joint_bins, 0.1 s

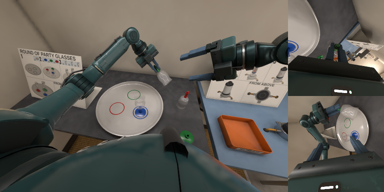R joints 88 60 -73 122 106 -46 66, 430 -69 308, 27 80 -54, 5 -57 -82, 88. L joints 64 22 -43 76 79 -85 70, 579 54 191, 12 -62 -78, 45 -66 60, 12. Torso joints 377. Base. Camera 105 18 502, 64 15 -76, 23 -97 0

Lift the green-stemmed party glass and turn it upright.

128 128 128 128 128 128 128 203 124 130 132 132 133 128 136 0 128 128 128 128
